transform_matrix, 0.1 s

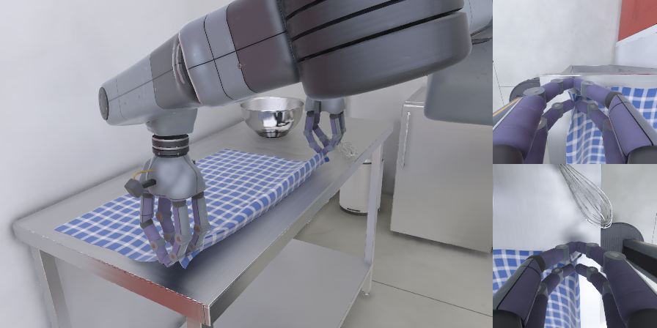R 434 -233 67, 0 -11 -99, -100 4 0, 0, tips 22 -4 177, 22 8 178, -22 9 175, -22 -10 176. L 456 424 67, 0 10 -99, 100 -4 0, 0, tips 22 4 176, 22 -8 177, -22 -9 176, -22 10 175. Camera 16 858 453, 51 -78 -35, -85 -53 -4
right matrix: -0.038 -0.999 -0.003 0.434 -0.994 0.038 -0.105 -0.233 0.105 -0.001 -0.994 0.067; gripper: 0.000; thumb: 0.022 -0.004 0.177; index: 0.022 0.008 0.178; middle: -0.022 0.009 0.175; ring: -0.022 -0.010 0.176
left matrix: 0.037 0.999 0.005 0.456 0.994 -0.037 0.100 0.424 0.100 0.001 -0.995 0.067; gripper: 0.000; thumb: 0.022 0.004 0.176; index: 0.022 -0.008 0.177; middle: -0.022 -0.009 0.176; ring: -0.022 0.010 0.175

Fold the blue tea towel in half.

right matrix: -0.038 -0.999 -0.006 0.435 -0.994 0.039 -0.106 -0.233 0.106 0.002 -0.994 0.066; thumb: 0.022 0.027 0.157; index: 0.022 -0.037 0.147; middle: -0.022 -0.032 0.149; ring: -0.022 0.033 0.149
left matrix: 0.037 0.999 0.002 0.457 0.994 -0.037 0.101 0.425 0.101 -0.002 -0.995 0.067; thumb: 0.022 -0.027 0.157; index: 0.022 0.038 0.147; middle: -0.022 0.034 0.148; ring: -0.022 -0.031 0.149
